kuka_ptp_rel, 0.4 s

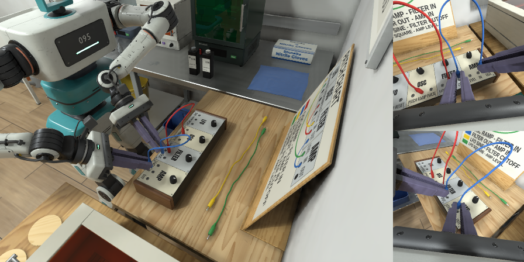R joints 97 74 -108 115 101 -29 -18, 516 -206 106, 50 59 -64, 76 -65 0, 10. L joints 101 -6 -110 98 46 -76 106, 511 -131 102, 75 -16 -64, -21 -98 -1, 10. Torso joints 361. Base. Camera 884 -512 657, -38 62 -69, 87 48 -4

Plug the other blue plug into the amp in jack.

R: PTP_REL {A1 -0.48, A2 -0.41, A3 -0.10, A4 -0.43, A5 -0.07, A6 0.50, A7 -0.17}
R: GRIP(0.2)
L: PTP_REL {A1 -0.38, A2 0.00, A3 -0.29, A4 -0.37, A5 -0.35, A6 0.31, A7 -0.05}
L: GRIP(0.0)
